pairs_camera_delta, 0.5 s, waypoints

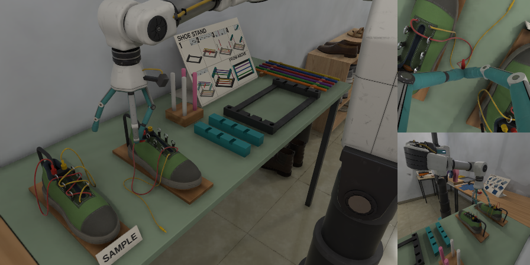R -158 15 794, -2 83 55, -73 37 -58, 70, tips 0 -5 198, 5 1 199, -99 57 192. Camera 1419, 1 -84 -54

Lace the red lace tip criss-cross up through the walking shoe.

position x=+10 y=-4 z=+12 rotation rx=+2.1 ry=-18.9 rz=-9.1 grip=-2 thumb thumb_x=+0 thumb_y=+5 thumb_z=-2 index index_x=-6 index_y=-8 index_z=-4 middle middle_x=+0 middle_y=+0 middle_z=+0
